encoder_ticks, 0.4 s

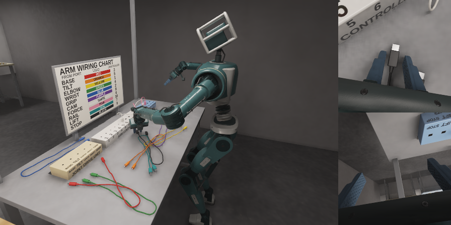R joints 51 84 -47 128 61 -67 48, 462 -345 206, 64 0 -77, 0 100 0, 110. L joints 49 67 -70 106 79 -46 165, 466 253 20, 33 -42 -85, -76 -64 1, 30. Torso joints 402. Base. Camera -38 1204 598, 27 -88 -39, -95 -31 3
2625,3000,1513,3510,2739,1288,2593,110,2601,2810,1254,3258,2947,1529,3921,30,402,0,0,2048

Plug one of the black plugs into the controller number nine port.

2625,3000,1513,3510,2739,1288,2593,110,2599,2807,1253,3254,2944,1532,3920,0,402,0,0,2048
